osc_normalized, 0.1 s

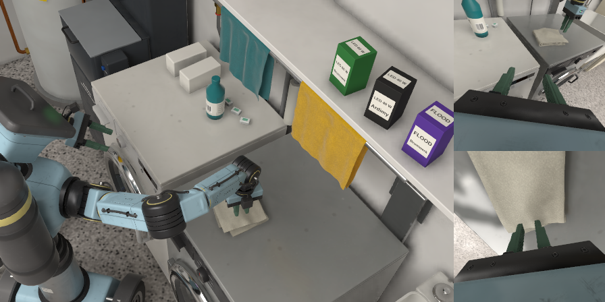R 156 -649 65, 0 0 -100, 52 -85 0, 23. L 270 -170 148, 17 -88 -45, -99 -15 -7, 58. Camera -727 -746 1422, 63 11 -77, 21 -98 3

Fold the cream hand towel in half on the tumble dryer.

[0.022, -0.029, -0.065, 0.000, 0.000, 0.000, 0.61, 0.000, 0.000, 0.000, 0.000, 0.000, 0.000, -0.06]
